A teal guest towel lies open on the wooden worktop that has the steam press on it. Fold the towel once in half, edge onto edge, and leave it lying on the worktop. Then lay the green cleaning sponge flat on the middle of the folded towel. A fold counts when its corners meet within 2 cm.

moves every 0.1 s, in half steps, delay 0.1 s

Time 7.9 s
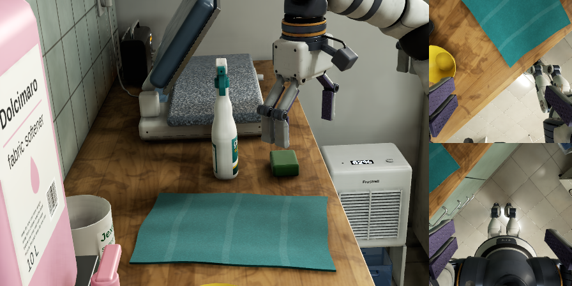C523 R600581537500600500570500571120e656553562 L531585467500600500571500571120e585556496

hold
R501492498 L501492498e518478481
R505472495502500501500e516468482 L505472495502500501500e537448458
R508452492503500503500e531440460 L508450492503500503500e548424441
R508442492503500503500e540426437 L508442492503500503500e546418433
R503448497e536430426 L503448497e538424427
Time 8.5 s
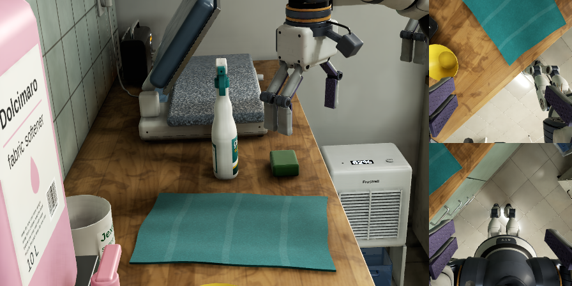C523 R601576536499600501570500571120e659547558 L532579466499600501571500571120e591547489

R497460503500500500500e523442425 L497462503500500500500e530432419
R490482509498500499500e510462438 L490484509498500499500e514450431
R488502511497500497500e497484462 L489502513497500497500e501478461
Re495500487
hold
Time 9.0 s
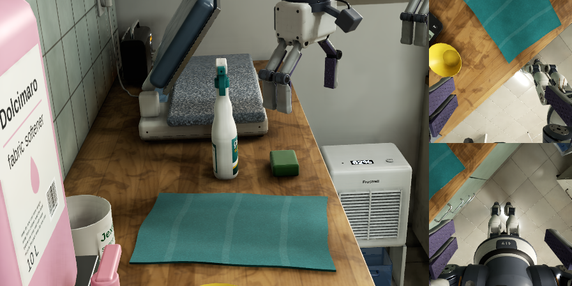C523 R600568537501600500570500571120e663535542 L531572467501600499570500571120e596533472

hold
L505494495
L502502500500498502460
L505522519500476500460e509508537
R499500502 L511542538500448500460e518518566
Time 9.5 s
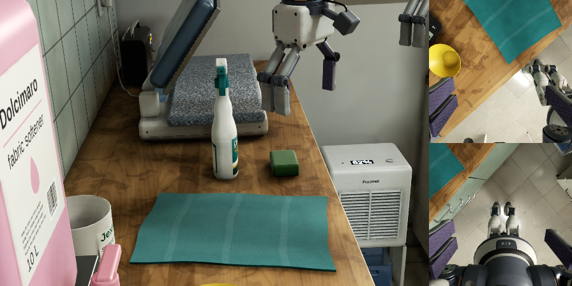C523 R600569537500600500570500571120e663535542 L531572467500600500570500571120e596533473

L518554549502430501500e522522575
L516558552502426501500
L516556550502426501460
L516560548502426500470
L516562548502426500500
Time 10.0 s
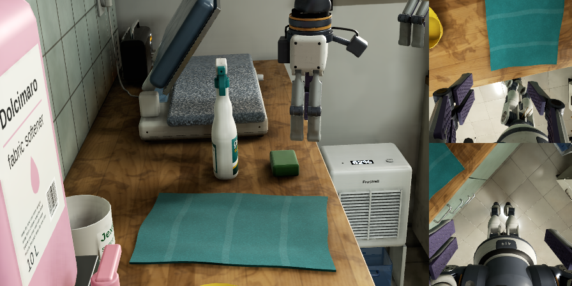C523 R600569537500600500570500571120e663535542 L535587480499600501516500599080e601539489

R500500500 L515562546502428501500e522522540
L513564544502426501500e528504514
L514564542504426501500e525490492
L514566540504426501500e520488487
L511568538502426501500e513494493
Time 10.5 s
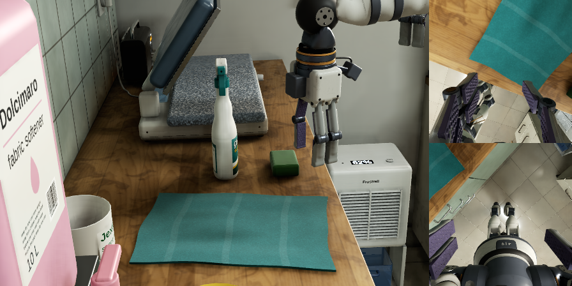C523 R600568537500600500570500571120e663535542 L538601490498600501459498591066e606542497

L510568535502426501500e508498498
L511570530502426501500e500502502
L510572524502426501500e496506507
L507574521502426501500e491510513
L503566514502436501500e487512513
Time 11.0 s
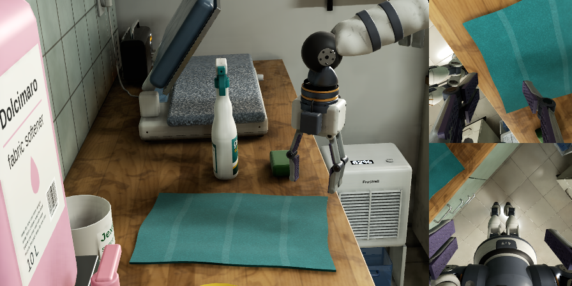C523 R600569537500600500570500571120e663536542 L541619498496600501413496549066e608543497

L501554506502450501500e485508508
L500532502502470501500e490504502
hold
L500500500500498500500
L500498500500500500500
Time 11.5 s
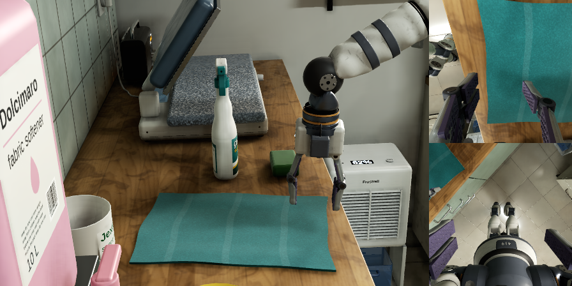C523 R600569537500600500570500571120e663535542 L541631500495600501401495514066e605544499

hold
L500520500e488498495
L502562501e463496484
L502584501500502500500e448498480
L502566501
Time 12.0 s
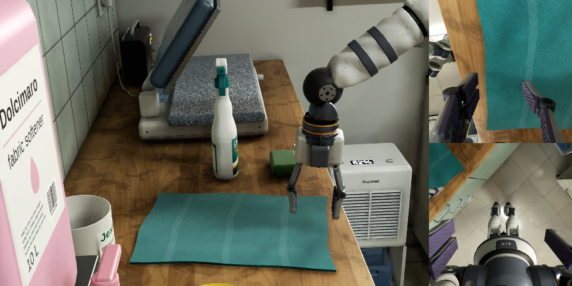C523 R600568537500600500570500571120e663535542 L541638500496600501401496514066e602544498

L502538501
L502520501
L502516500
hold
hold
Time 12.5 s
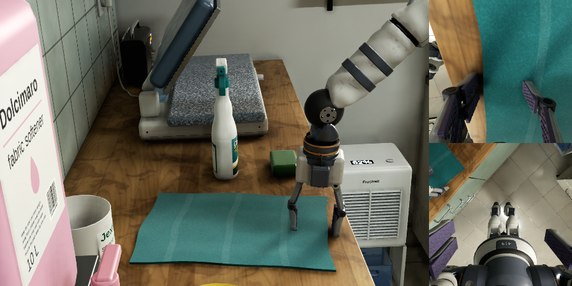C523 R600568537500600500570500571120e663535542 L542645500495600501401495514066e597545497

hold
hold
L498504500500500500484
L497500503500500500470
L495498503
L490498502500500502460
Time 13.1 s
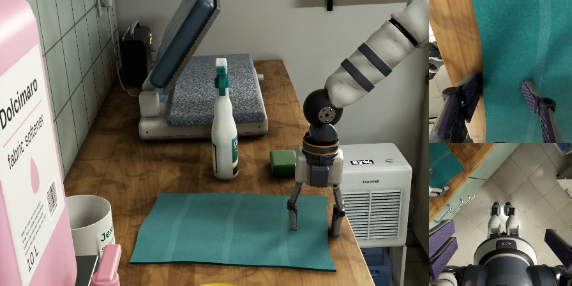C523 R600569537500600500570500571120e663535542 L541645500495600501401495514066e597545497

L490500500
L486502501500500502490
L484502502500500502490
L484502502500500502493
L484502502500500502493
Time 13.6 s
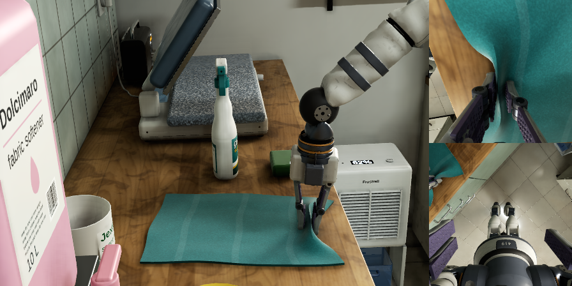C523 R600569537500600500570500571120e663535542 L538645501493600501401493514013e595545497

L484502502
L486502503
L490502502
hold
hold
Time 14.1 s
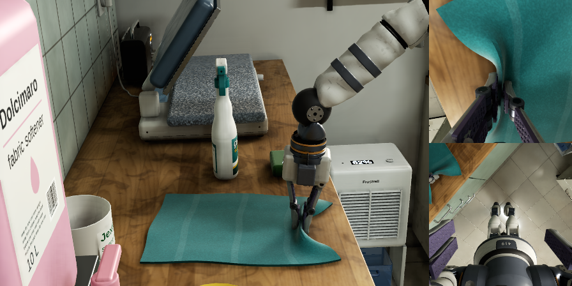C523 R600569537500600500570500571120e663535542 L535645502493600501401492514006e593547497

hold
L498500500500500498500
L492492502498500484500
L488482503497500470500
L484476502495500462500
L484474502495500460500
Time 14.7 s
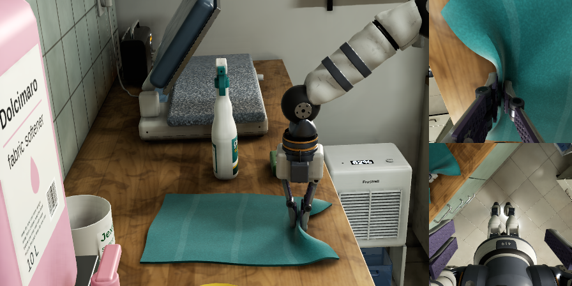C523 R600569537500600500570500571120e663535542 L534643502502600500401502514006e589548497

L484474502494500458500
L480472503494500458500
L464464505495500460500
L446452507495500464500
L428456507499500486500
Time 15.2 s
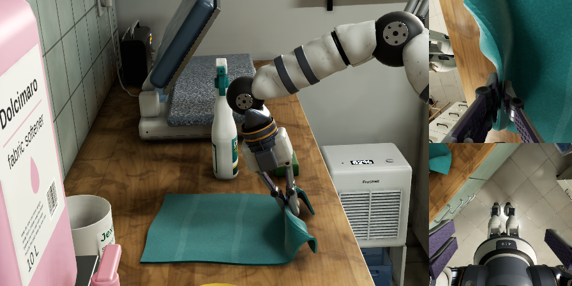C523 R600569537500600500570500571120e663535542 L528635503536593495408536513006e570559493

L416468508502498510500
L422482510504498524500
L434494510505500528500
L445502509505500530490
L446502507505500530500
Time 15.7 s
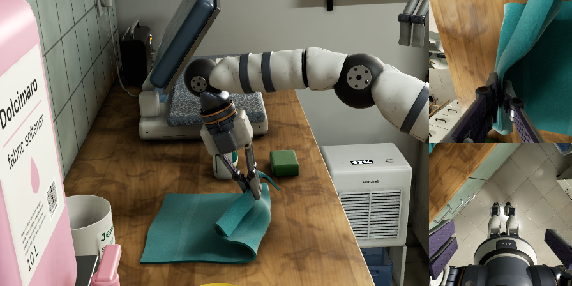C523 R600569537500600500570500571120e663535542 L511628505532595495406532513006e557572487

L450504508505500528500
L452506507504500526500
L452508507504500526500
L450510508504500526500
L437516511504500532500
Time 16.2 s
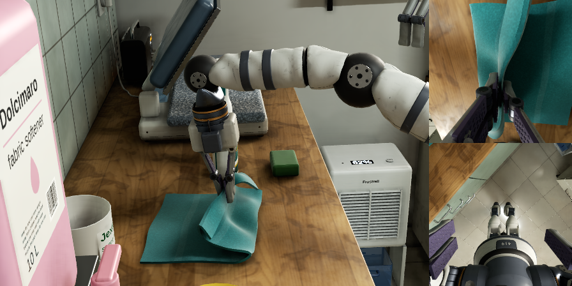C523 R600569537500600500570500571120e663535542 L500629506513599498402513513005e557572487

L425522512505500536500
L441516510505500528500
L470508505504500516500
hold
hold
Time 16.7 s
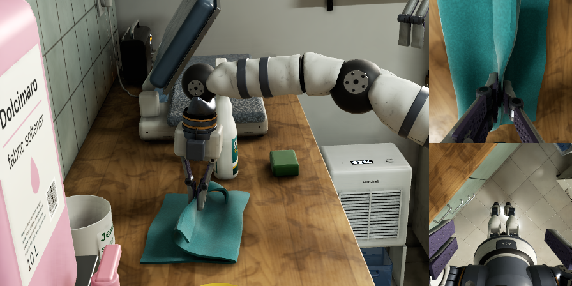C523 R600569537500600500570500571120e663535542 L486633508490600502401490513005e556574488

hold
L498500500
hold
hold
hold
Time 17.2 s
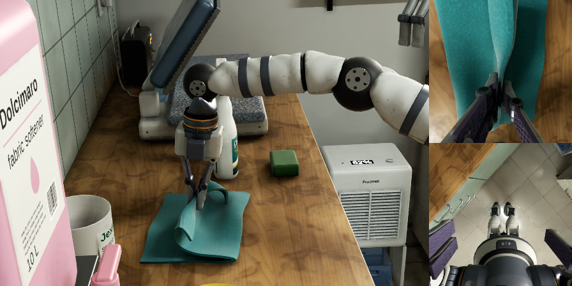C523 R600569537500600500570500571120e663535542 L486633508489599502402489513005e557574488

hold
hold
hold
L490512502501500506500
L482526504500500508500
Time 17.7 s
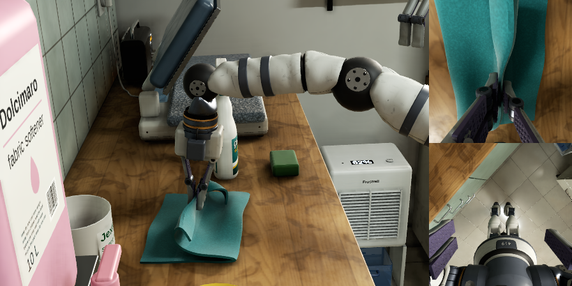C523 R600569537500600500570500571120e663535542 L486633508489599502402489513005e557574488

L484538504500500508500
L492538502501500504540
L500524500
hold
hold
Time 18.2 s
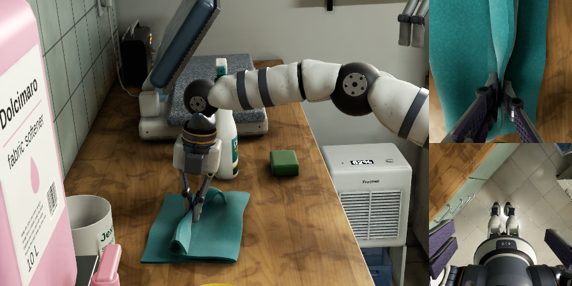C523 R600569537500600500570500571120e663535542 L484640509486599502402486513005e556576489

hold
hold
hold
hold
hold
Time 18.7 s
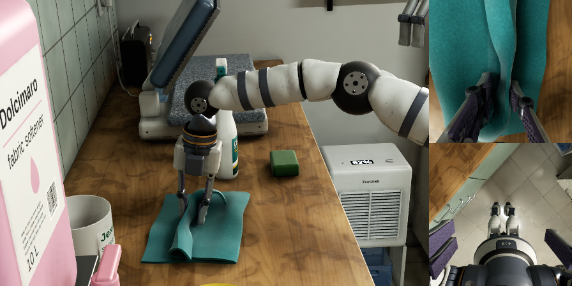C523 R600569537500600500570500571120e663535542 L484640509486599503402485513038e557576489

hold
L494500501500500502500
L472496505501500514500
L450492506502500524500
L444488507503500528500
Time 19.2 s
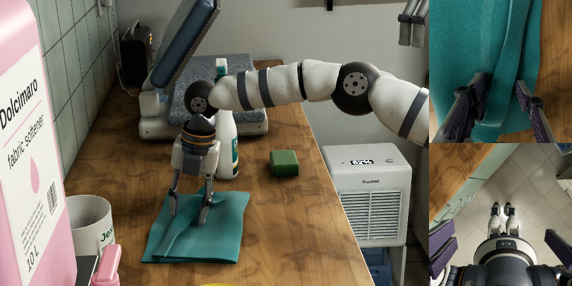C523 R600569537500600500570500571120e663535542 L480640509480598503403480513045e557576489

L450488506504500526500
L454488507504500526500
L460486505503500522500
L487470505505502505500
L515452503509502486460
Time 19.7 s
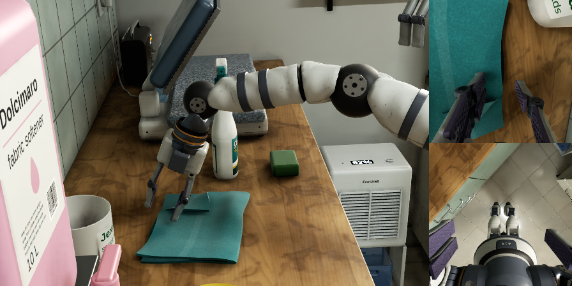C523 R600569537500600500570500571120e663535542 L469637511462592506409461512045e556577490

L540444505510504473460
L557456505509504469460
L568474508509504469460
L572486509509502469477
L566494511508502473500
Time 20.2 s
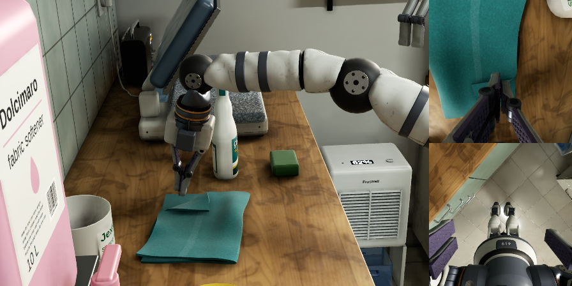C523 R600569537500600500570500571120e663535542 L481626512482597514403480513000e555573485

L553500508505502478500
L532504505503502485500
hold
hold
hold
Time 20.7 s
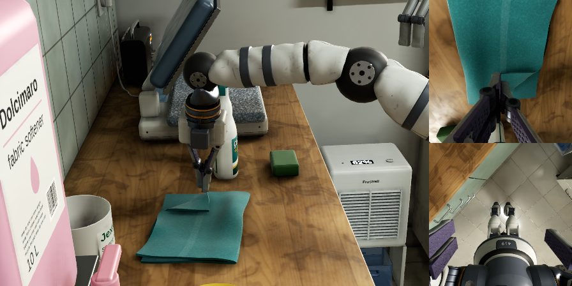C523 R600569537500600500570500571120e663535542 L490626514495598517401493513000e557569485

hold
hold
L523534484489500496500
L542566469478500495500
L537578473474500494500
L512566491479500497500
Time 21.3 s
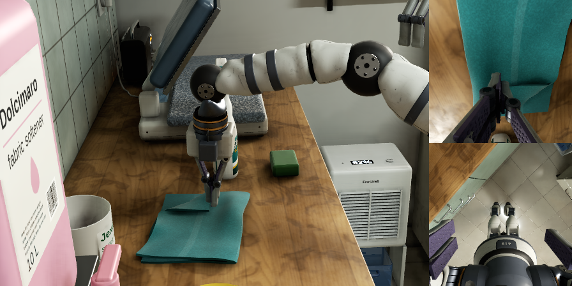C523 R600569537500600500570500571120e663535542 L495635510497600508401496514000e560567487

L482544521490500502500
L460516549503500514500
L448494566512500524500
L445488571518500531500
L451486561522498530500
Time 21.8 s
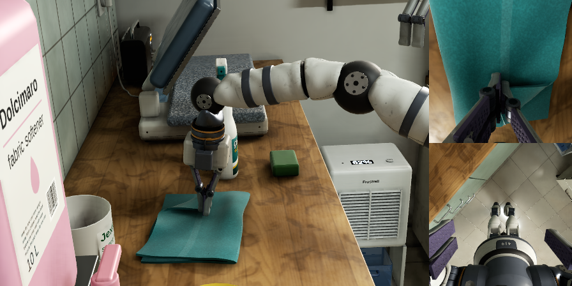C523 R600569537500600500570500571120e663535542 L488641519488599506402487514000e558576492

L460486549525498525500
L466484539526500521500
L472478536525500517500
L492454518517502504500
L517426504512504491540
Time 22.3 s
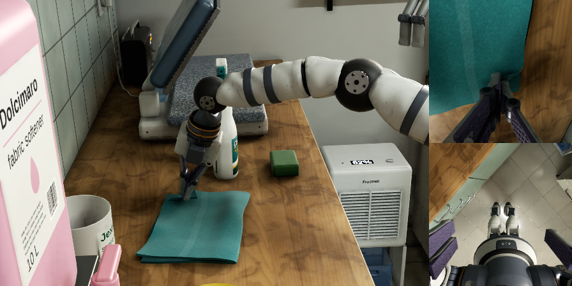C523 R600569537500600500570500571120e663535542 L479637529471593524405469508000e559575492

L542416496508506482540
L557424497505506478540e514462488
L560444500503506479540e520466497
L553460500502504483540e520468499
L533480498502502489540e512480497
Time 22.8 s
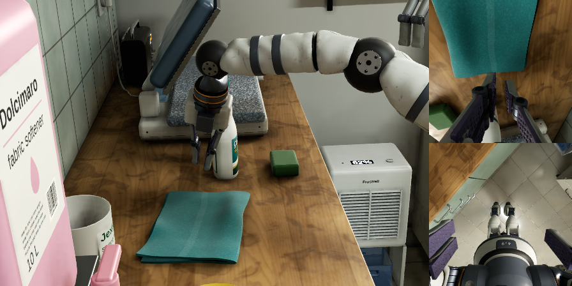C523 R600569537500600500570500571120e663535542 L490620529486594530402482511025e562566489

L515492501501500496540
L504502499500500498531
L500498502
hold
hold
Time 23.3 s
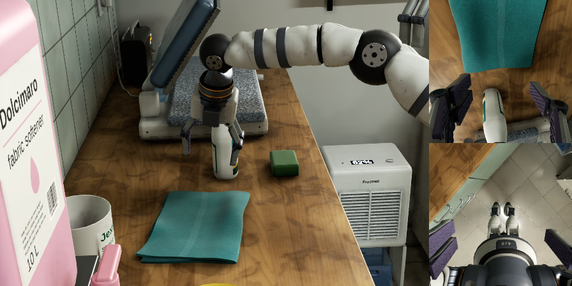C523 R600569537500600500570500571120e663535542 L493618529489595531402485512085e564563489

hold
hold
hold
R528500512e531490519 L544500496493524504527
R553500522e558486546 L587504494483546508500
R573498530e573488563 L619504498480560513500
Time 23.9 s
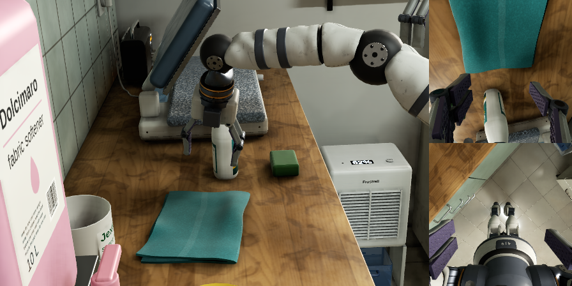C523 R601569538501600500570499571120e664535543 L495619529490595530403484517085e565561489

R569500529e563496559 L619506506478560511500
R540502519e540500538 L609510519478562511500
R514500509 L603512537478562509500
L594512558478562509500
L582518575476562510500e542510539
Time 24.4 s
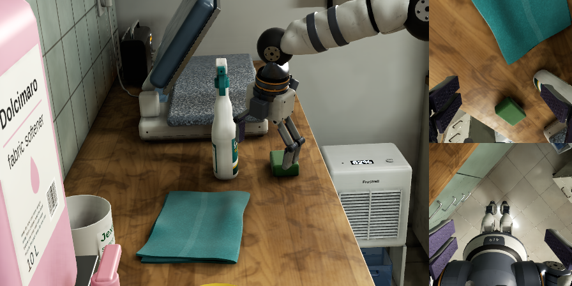C523 R614569543500600500570500571120e677533554 L520620531491598520423480561112e588547494

L559520593478562511500e510522535
L539520604480562511500e484536535
L518520609480560511500e461562544
Re504498499 L503516608482558511500e462586556
L495508598486550510500
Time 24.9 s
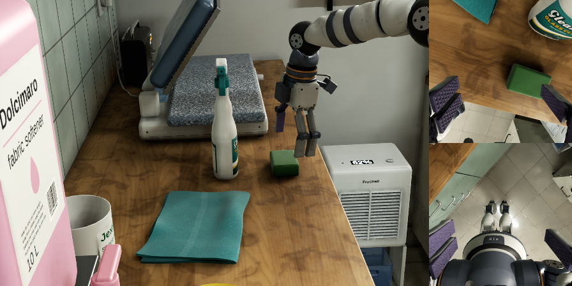C523 R614569543501600500570500571120e676534555 L536625552488599506466490594112e589554504

L495518575489540507500
L492514545495524505500
hold
hold
hold
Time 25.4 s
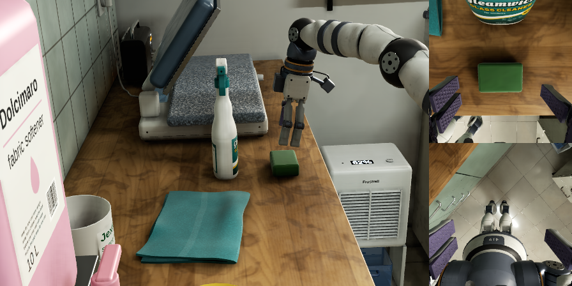C523 R614569543500600500570500571120e677533554 L536628570482598500500500600112e583573514

L499502502500500500500
hold
hold
hold
hold
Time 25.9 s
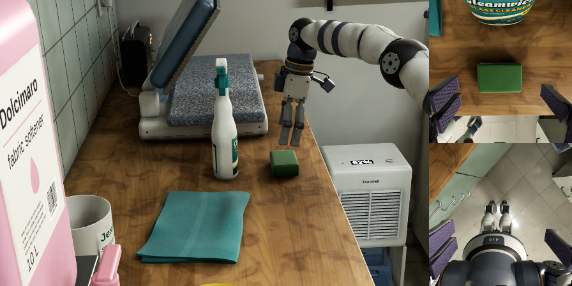C523 R614569543500600500570500571120e677533554 L535627570482598500500500600112e583573514

L500542498
L501580496
L501590496
L498564499
L498534500
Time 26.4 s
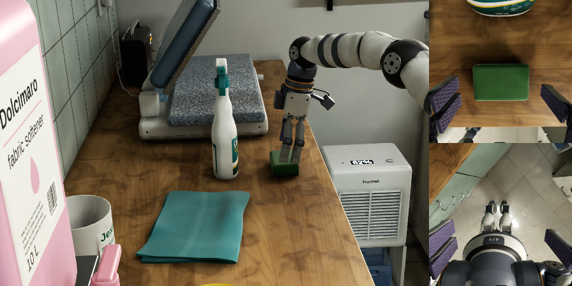C523 R614569543500600500570500571120e677533554 L536637570482598500500500600112e584574514

hold
hold
L500500500500500500464
hold
hold
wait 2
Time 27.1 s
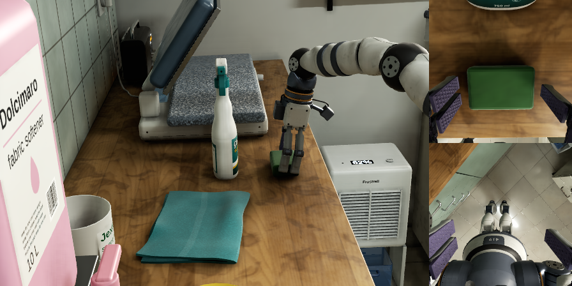C523 R614569543500600500570500571120e677533554 L535644570482598500500500600112e584575515

hold
hold
hold
L500500500
L500482500
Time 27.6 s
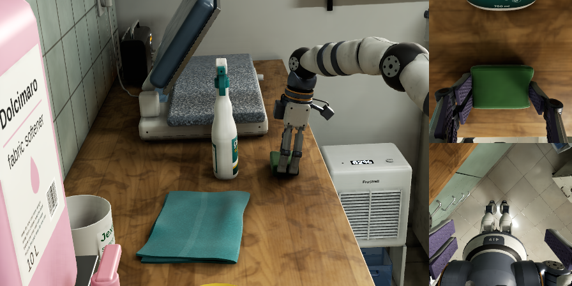C523 R614569543500600500570500571120e677533554 L535643570482598500500500600077e584575515

L502462500
L502436500
L506428499
L504448499
L502480500
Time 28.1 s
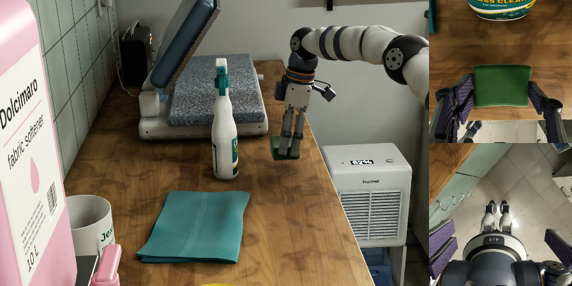C523 R614569543500600500570500571120e677533554 L536631570482598501500499600077e585572514

hold
hold
hold
L484496461500502500500
L469494421500504500500
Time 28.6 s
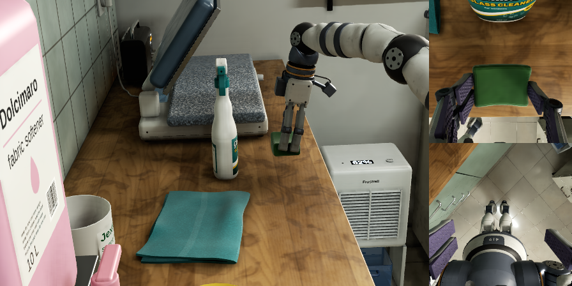C523 R614569543500600500570500571120e677533554 L536630569482598500500500600077e584571513

L459490399500504500500
L459492397500506500500
L454494402
L448492403498504499500
L445492406498504500500
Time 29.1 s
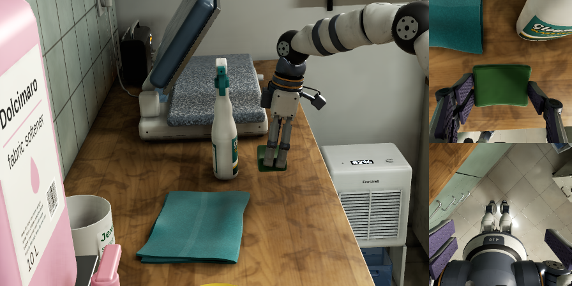C523 R614569543500600500570500571120e677533554 L525628545482598502504499600077e584554501

L441494407498506500500
L436498413
L429500416500504500500
L422504422500504500500
L417508427498506500500
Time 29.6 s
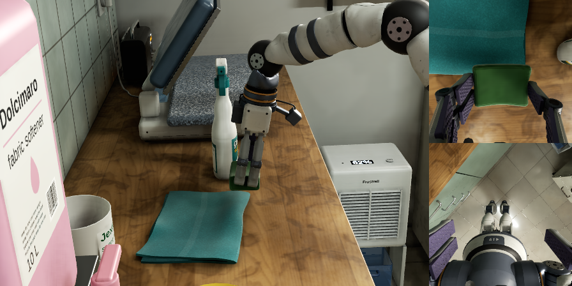C523 R614569543500600500570500571120e677533554 L509627523482598503509499600077e575550488

L415518438
L413526447498504500500
L423534463500504502500
L439536478
L467538491
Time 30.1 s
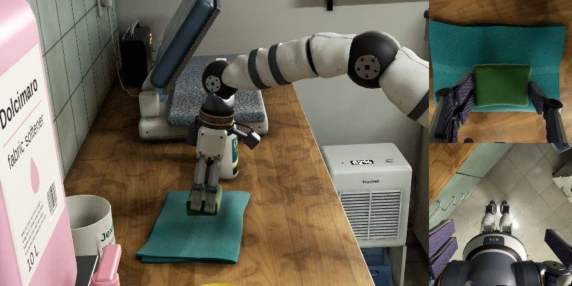C523 R614569543500600500570500571120e677533554 L489633510483599503513499599077e560561480

L487538499
L499532502
L500524502
L500514502
hold
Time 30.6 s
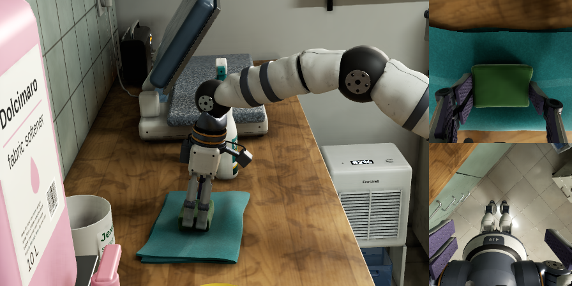C523 R614569543500600500570500571120e677533554 L486640509482598503513500599077e557567480

hold
hold
L500500500500500500531
hold
hold
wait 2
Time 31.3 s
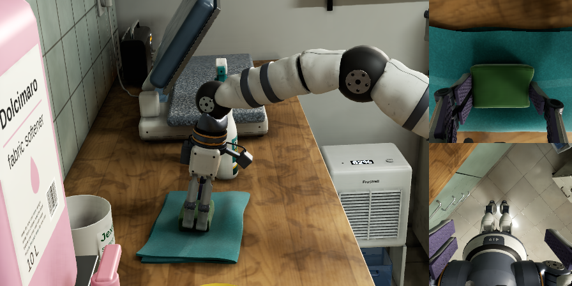C523 R614569543500600500570500571120e677533554 L486641509482598503513500599084e557567481

hold
L500494500
L503462495
L505428488
L510408473
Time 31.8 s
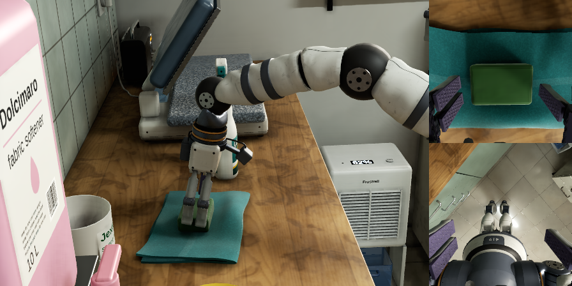C523 R614569543500600500570500571120e677533554 L487636509482598503513500599108e557566480

L513412458
L514428439
L513442425
L514456412
L513466406
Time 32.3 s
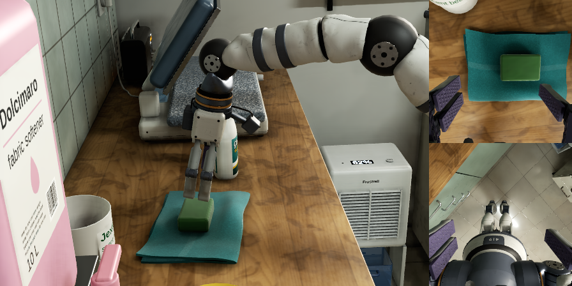C523 R614569543500600500570500571120e677533554 L490618495481598503513499599108e563554471

L514482402
L512492403
L511498415
L509502434
L505502462
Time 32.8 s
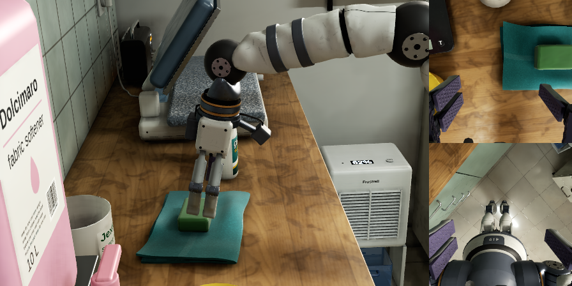C523 R614569543500600500570500571120e677533554 L492614473481598504513499599108e568546456

L501502485
hold
hold
hold
hold
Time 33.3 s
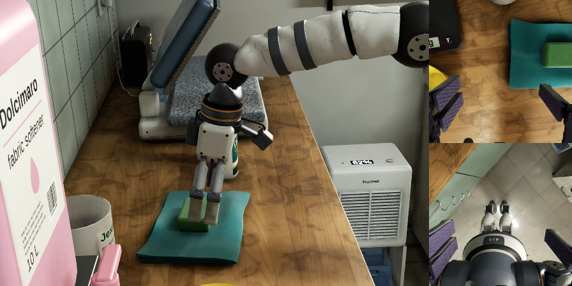C523 R614569543500600500570500571120e677533554 L493614470482598503513500599108e568546453

L500500500
hold
hold
hold
hold
